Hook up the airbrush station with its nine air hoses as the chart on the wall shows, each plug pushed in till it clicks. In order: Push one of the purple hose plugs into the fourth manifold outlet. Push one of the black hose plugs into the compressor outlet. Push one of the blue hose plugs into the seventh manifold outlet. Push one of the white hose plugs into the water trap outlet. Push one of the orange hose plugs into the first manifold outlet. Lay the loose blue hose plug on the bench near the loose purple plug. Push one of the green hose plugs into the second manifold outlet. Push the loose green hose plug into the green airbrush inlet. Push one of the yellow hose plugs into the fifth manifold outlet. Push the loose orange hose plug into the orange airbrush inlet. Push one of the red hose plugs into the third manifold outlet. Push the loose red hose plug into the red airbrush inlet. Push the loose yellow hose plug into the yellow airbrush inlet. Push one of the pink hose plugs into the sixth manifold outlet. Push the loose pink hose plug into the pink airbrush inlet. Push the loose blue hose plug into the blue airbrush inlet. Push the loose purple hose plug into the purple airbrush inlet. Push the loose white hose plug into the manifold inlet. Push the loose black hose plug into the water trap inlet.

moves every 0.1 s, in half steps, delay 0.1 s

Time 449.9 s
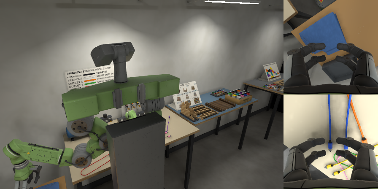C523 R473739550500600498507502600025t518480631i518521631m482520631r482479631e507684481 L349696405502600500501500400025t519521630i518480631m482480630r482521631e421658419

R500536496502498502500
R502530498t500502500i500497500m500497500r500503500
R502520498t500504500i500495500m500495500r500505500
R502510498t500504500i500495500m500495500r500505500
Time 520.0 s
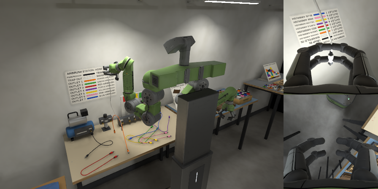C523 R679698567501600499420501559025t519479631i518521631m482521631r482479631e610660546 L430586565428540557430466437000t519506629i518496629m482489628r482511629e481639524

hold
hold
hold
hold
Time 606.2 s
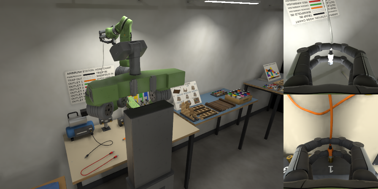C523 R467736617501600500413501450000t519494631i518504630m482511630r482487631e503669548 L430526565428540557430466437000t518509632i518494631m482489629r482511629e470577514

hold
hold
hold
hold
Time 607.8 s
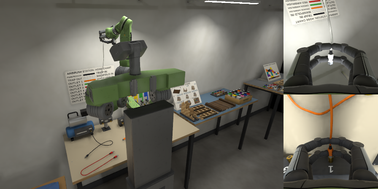C523 R467736617501600500413501450000t519494631i518504630m482511630r482487631e503669548 L430526565428540557430466437000t518509632i518494631m482489629r482511629e470577514

hold
hold
hold
hold
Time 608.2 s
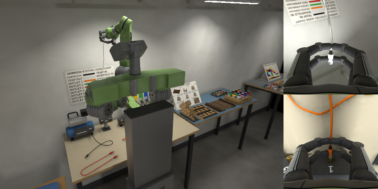C523 R467736617501600500413501450000t519494631i518504630m482511630r482487631e503669548 L430526565428540557430466437000t518509632i518494631m482489629r482511629e470577514

hold
hold
hold
hold
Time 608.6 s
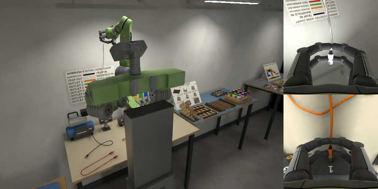C523 R467736617501600500413501450000t519494631i518504630m482511630r482487631e503669548 L430526565428540557430466437000t518509632i518494631m482489629r482511629e470577514

hold
hold
hold
hold
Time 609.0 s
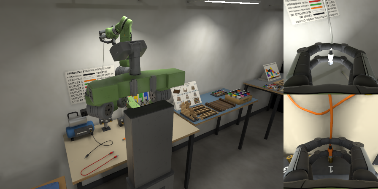C523 R467736617501600500413501450000t519494631i518504630m482511630r482487631e503669548 L430526565428540557430466437000t518509632i518494631m482489629r482511629e470577514

hold
hold
hold
hold
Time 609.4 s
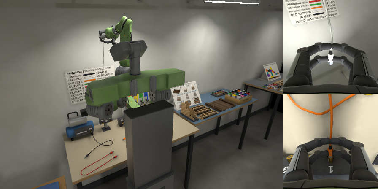C523 R467736617501600500413501450000t519494631i518504630m482511630r482487631e503669548 L430526565428540557430466437000t518509632i518494631m482489629r482511629e470577514

hold
hold
hold
hold
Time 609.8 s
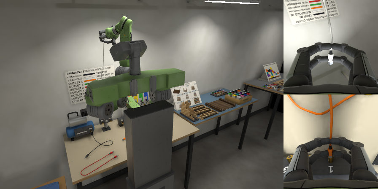C523 R467736617501600500413501450000t519494631i518504630m482511630r482487631e503669548 L430526565428540557430466437000t518509632i518495631m482489629r482511629e470577514

hold
hold
hold
hold
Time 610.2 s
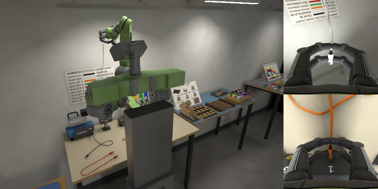C523 R467736617501600500413501450000t519494631i518504630m482511630r482487631e503669548 L430526565428540557430466437000t518509632i518495631m482489629r482511629e470577514

hold
hold
hold
hold
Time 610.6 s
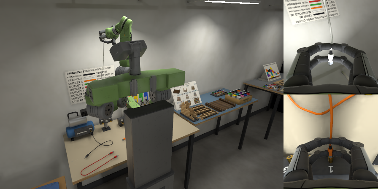C523 R467736617501600500413501450000t519494631i518504630m482511630r482487631e503669548 L430526565428540557430466437000t518509632i518495631m482489629r482511629e470577514

hold
hold
hold
hold
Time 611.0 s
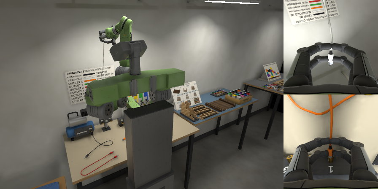C523 R467736617501600500413501450000t519494631i518504630m482511630r482487631e503669548 L430526565428540557430466437000t518509632i518495631m482489629r482511629e470577514

hold
hold
hold
hold
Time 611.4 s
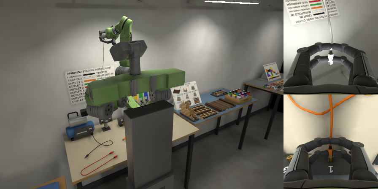C523 R467736617501600500413501450000t519494631i518504630m482511630r482487631e503669548 L430526565428540557430466437000t518509632i518495631m482489629r482511629e470577514

hold
hold
hold
hold
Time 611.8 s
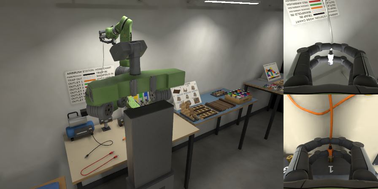C523 R467736617501600500413501450000t519494631i518504630m482511630r482487631e503669548 L430526565428540557430466437000t518509632i518495631m482489629r482511629e470577514

hold
hold
hold
hold
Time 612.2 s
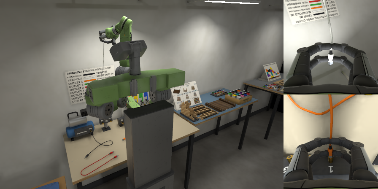C523 R467736617501600500413501450000t519494631i518504630m482511630r482487631e503669548 L430526565428540557430466437000t518509632i518495631m482489629r482511629e470577514

hold
hold
hold
hold
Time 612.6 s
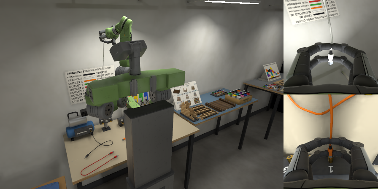C523 R467736617501600500413501450000t519494631i518504630m482511630r482487631e503669548 L430526565428540557430466437000t518509632i518495631m482489629r482511629e470577514

hold
hold
hold
hold
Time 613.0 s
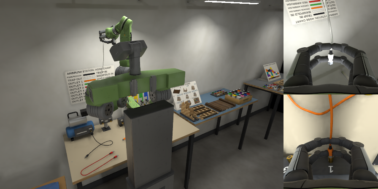C523 R467736617501600500413501450000t519494631i518504630m482511630r482487631e503669548 L430526565428540557430466437000t518509632i518495631m482489629r482511629e470577514

hold
hold
hold
hold
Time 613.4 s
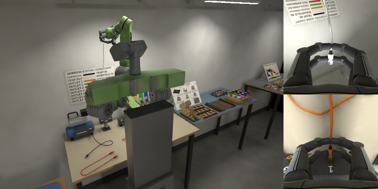C523 R467736617501600500413501450000t519494631i518504630m482511630r482487631e503669548 L430526565428540557430466437000t518509632i518495631m482489629r482511629e470577514

hold
hold
hold
hold
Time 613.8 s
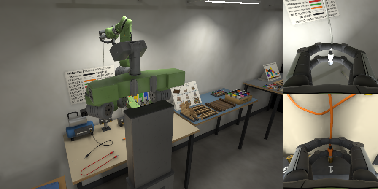C523 R467736617501600500413501450000t519494631i518504630m482511630r482487631e503669548 L430526565428540557430466437000t518509632i518495631m482489629r482511629e470577514

hold
hold
hold
hold
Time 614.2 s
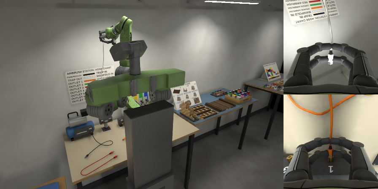C523 R467736617501600500413501450000t519494631i518504630m482511630r482487631e503669548 L430526565428540557430466437000t518509632i518495631m482489629r482511629e470577514

hold
hold
hold
hold
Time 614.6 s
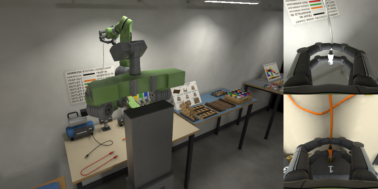C523 R467736617501600500413501450000t519494631i518504630m482511630r482487631e503669548 L430526565428540557430466437000t518509632i518495631m482489629r482511629e470577514

hold
hold
hold
hold
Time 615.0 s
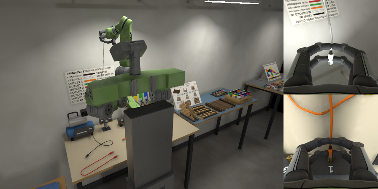C523 R467736617501600500413501450000t519494631i518504630m482511630r482487631e503669548 L430526565428540557430466437000t518509632i518495631m482489629r482511629e470577514

hold
hold
hold
hold
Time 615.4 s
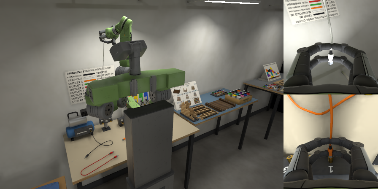C523 R467736617501600500413501450000t519494631i518504630m482511630r482487631e503669548 L430526565428540557430466437000t518509632i518495631m482489629r482511629e470577514

hold
hold
hold
R500496496
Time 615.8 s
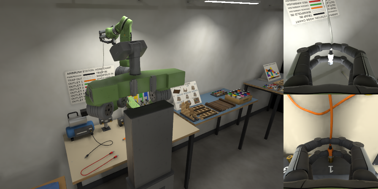C523 R467736617501600500413501450000t519494631i518504630m482511630r482487631e503669548 L430526565428540557430466437000t518509632i518495631m482489629r482511629e470577514

Li500526478
hold
hold
hold
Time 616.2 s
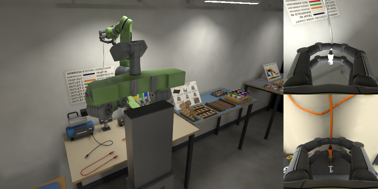C523 R467736617501600500413501450000t519494631i518504630m482511630r482487631e503668549 L431526565428540557430466437000t518509632i518495631m482489629r482511629e470577514

R500498496
hold
hold
hold
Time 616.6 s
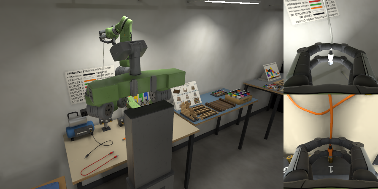C523 R467736617501600500413501450000t519494631i518504630m482511630r482487631e503669549 L430526565428540557430466437000t518509632i518495631m482489629r482511629e470577514

hold
hold
hold
hold
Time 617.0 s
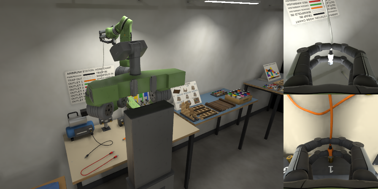C523 R467736617501600500413501450000t519494631i518504630m482511630r482487631e503669549 L430526565428540557430466437000t518509632i518495630m482489629r482511629e470577514

R500496494i500475480 L490506490504506494500
Rt500510491i500484487m500481488r500520486 L482514486510510486500
R500496494t500497497i500501496m500496496r500505495 L468526479512512484500
Rt500487499i500515500m500508500r500494499 L459536473510512484500
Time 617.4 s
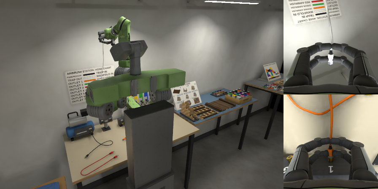C523 R467736617501600500413501450000t519493631i518504630m482511630r482487631e503669548 L428528564434541563426473439000t518509632i518495631m482489629r482511629e465581515

Rt500486501i500518502m500510501r500492500e500496502 L453544471510510486500e436542487
R500496496t500487501i500518502m500511502r500491501e498494502 L449546471510508488500e429550469
R500494498t500495501i500508501m500505501r500495501 L443552469508508490500
R500492498t500499500i500502500 L437560467508508492500
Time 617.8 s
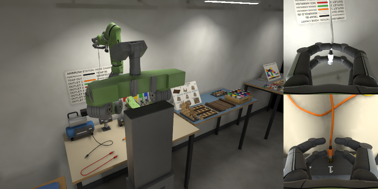C523 R467736616501600500413501450023t519480631i518519630m482519630r482481630e503668548 L419537560442541570420484443000t518509632i518495631m482489629r482511629e455589513

R502484492t500502500i500498500 L429570465508506496500
R506472486r500501500 L425576461506504498500
R513462474500496500500e502498494 L421580456504500502500e419592466
R523458460500488500500e504494492 L421584456504498504500e418596474
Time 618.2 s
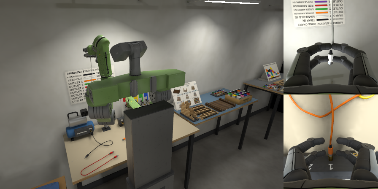C523 R468733615501600500413501450026t519479631i518521631m482521631r482479631e504669547 L404552553446538575417490446000t518509632i518495631m482489629r482511629e438605505

R535464449500466500500 L421584458502498504500e421596472
R545472445500444500500 L425582461500496506500
R557478447500426500500 L431576467498496508500
R565480455498414498500 L439566471498496508500
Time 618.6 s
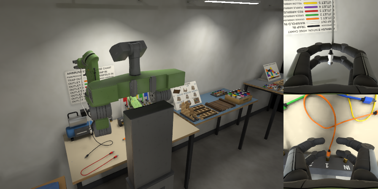C523 R476724605500600502432501426025t519480631i518521631m482521631r482480631e511671534 L385572544443533575418487444000t518509632i518495631m482489629r482511629e419631497

R573480457498408498500e518494480 L446558475498494506500e469566461
R573476459498408498500 L452552477498494506500e479558462
R573476459500412500500e533502455 L456550477496494504500
R569478461500418500500e529502459 L460552479492494500500
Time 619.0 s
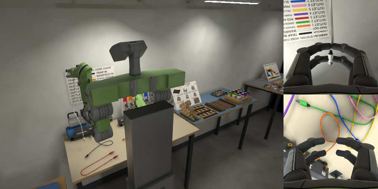C523 R489720597500600501484501401025t519480631i518521631m482521631r482480631e517671526 L374583539439530574421483442000t518509632i518495631m482489629r482511629e414642490

R553484471498438498500 L470560487486496494500
R534488483498460498500 L482568494478498486500
R516496492498480498500 L494580500476500480500
R506498498e500498502 L504584506476500478500e529510471
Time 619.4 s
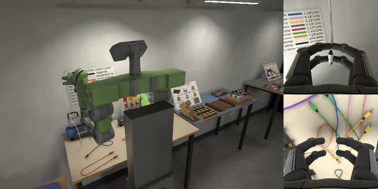C523 R500716591499600501531502405025t519480631i518521631m482521631r482480631e522670519 L367597536439540568421481441000t518509632i518495631m482489629r482511629e413648485

R502500500500498498500 L506588508476500478500
R502500498 L510586508476502478500
R502500498500500500500 L520588510478502476500
L534588515482502476500
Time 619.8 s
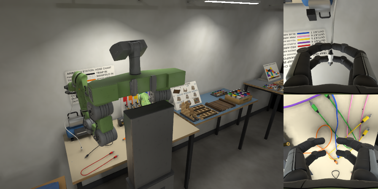C523 R500716591500600501534501406025t519480631i518521631m482521631r482480631e522670519 L368616538448561560418484445000t518509632i518495630m482489629r482511629e419651479

L554586523486504476500
L569584529489506474500
R502498498 L577586534489506472500
L581586536487506474500e526516495
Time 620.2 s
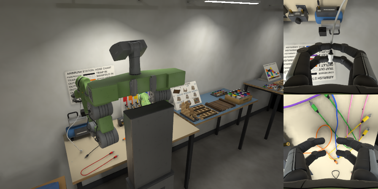C523 R500716591500600501534501406025t519480631i518521631m482521631r482480631e522670519 L381638544464577553414495449000t518509632i518495630m482489629r482511629e428655474

L579584536483506474500e522514504
L577584536479504474500
L577584536476504476500
L581584536474504477500
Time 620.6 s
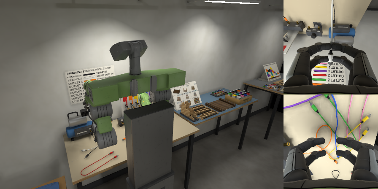C523 R501716591500600501534501406025t519480631i518521631m482521631r482480631e522670519 L397655551479588543413504451000t518509632i518495630m482489629r482511629e432657475

L581582536472502479500
L581584536470502481500
L579584536468502483500
L579584538466500487500
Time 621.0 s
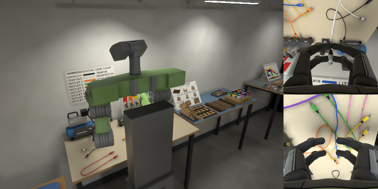C523 R501716591500600501534501406025t519480631i518521631m482521631r482480631e522670519 L415674558494597523413506451000t518509632i518495630m482489629r482511629e435655480

L577582538470500491500
L569584535476500494500e517498554
L547582537486500496500e511510540
Re500500502 L523580538e505528534
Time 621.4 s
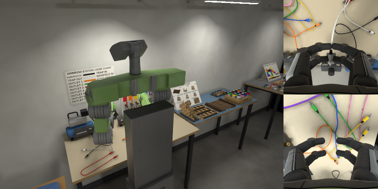C523 R501716591500600501534501406025t519480631i518521631m482521631r482480631e522670519 L431693566500600500413500450000t518509632i518495630m482489629r482511629e438652491

L499576538
L481572540
L471564543
L469556545
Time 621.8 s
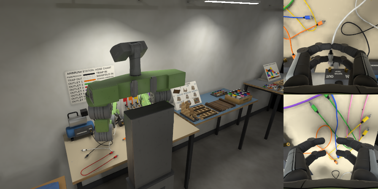C523 R501716591500600501534501406025t519480631i518521631m482521631r482480631e522670518 L433710574501600497413499450000t518509632i518495630m482489629r482511629e439658499

L471540545
L473528539
L479514528
L486504516
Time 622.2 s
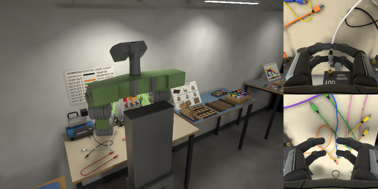C523 R501716591500600501534501406025t519480631i518521631m482521631r482480631e522670518 L427721585501600497413500450000t518509632i518495630m482489629r482511629e435657510

L492498506
hold
hold
L498498498502500500500
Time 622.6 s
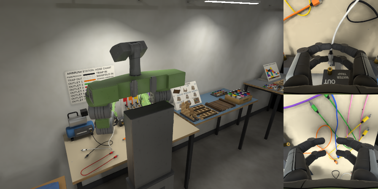C523 R501716591500600501534501406025t519480631i518521631m482521631r482480631e522670518 L426721586501600498413500451000t518509632i518495630m482489629r482511629e435657510

hold
L498498500
L492498510
L486500520
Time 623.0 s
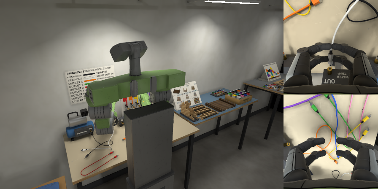C523 R501716591500600501534501406025t519480631i518521631m482521631r482480631e522670518 L426721587501600499413500451000t518509632i518495630m482489629r482511629e435657510

L488500520
L490498514
L492498510
L492496510
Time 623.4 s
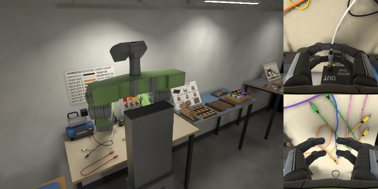C523 R501716591500600501534501406025t519480631i518521631m482521631r482480631e522670518 L424722591501600498413500451000t518509632i518495630m482489629r482511629e434654515

L490494512r500474482
L490494514
L488494514
L488494516
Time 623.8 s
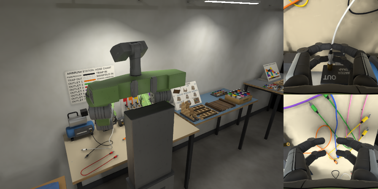C523 R501716590500600501534501406025t519480631i518521631m482521631r482480631e522670519 L423722592501600498413500451000t518509632i518495630m482488629r482511629e433653517

L490494516i500526479
Lm500526482
L492494510
L492494510502500500500
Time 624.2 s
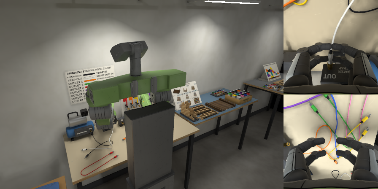C523 R501716591500600501534501406025t519480631i518521631m482521631r482480631e522670519 L422722593501600498413500451000t518509632i518495630m482488629r482511629e433652518

hold
hold
hold
L494494506
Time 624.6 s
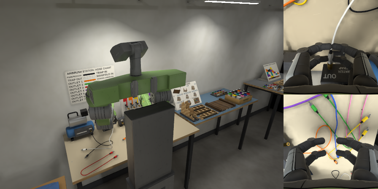C523 R501716591500600501534501406025t519480631i518521631m482521631r482480631e522670519 L422722593501600498413500451000t518509632i518495630m482488629r482511629e433652518

L498494500
L500496494
L502496492
L502496490
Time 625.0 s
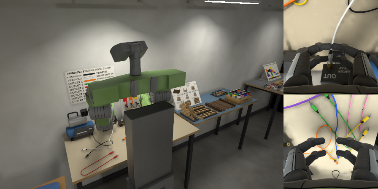C523 R501716591500600501534501406025t519480631i518521631m482521631r482480631e522670519 L423722593501600499413500451000t518509632i518495630m482488629r482511630e433653516

hold
hold
hold
L500496494
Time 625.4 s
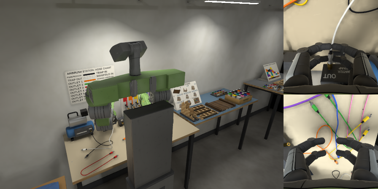C523 R501716591500600501534501406025t519480631i518521631m482521631r482480631e522670518 L423722593501600499413500451000t518509632i518495630m482488630r482511630e433654516

hold
hold
hold
R486502486500498500500 L502498492
